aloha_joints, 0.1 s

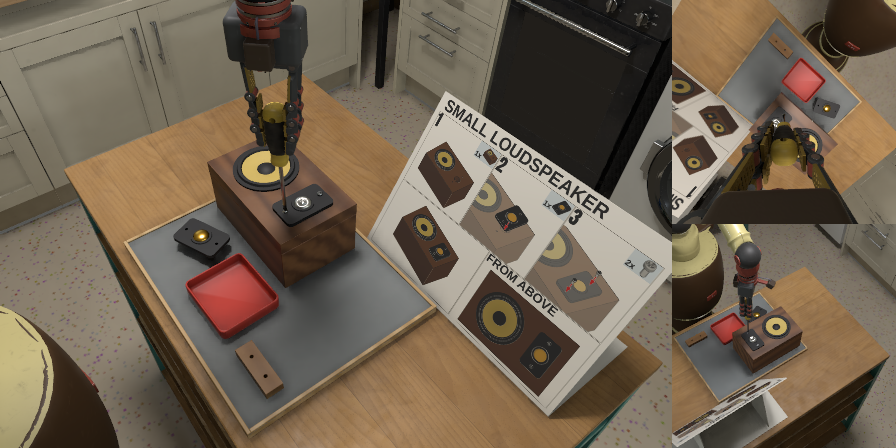R joints 15 3 23 89 0 65 135, 553 -138 298, 0 0 -100, -51 86 0, 30. Torso joints 255. Camera 120 -608 803, 52 43 -74, 64 -77 0
[0.261, 0.045, 0.402, 1.557, -0.001, 1.134, 2.350, 0.23, 0.255]

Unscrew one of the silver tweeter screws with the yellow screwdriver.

[0.260, 0.047, 0.404, 1.558, -0.001, 1.130, 2.037, 0.16, 0.255]
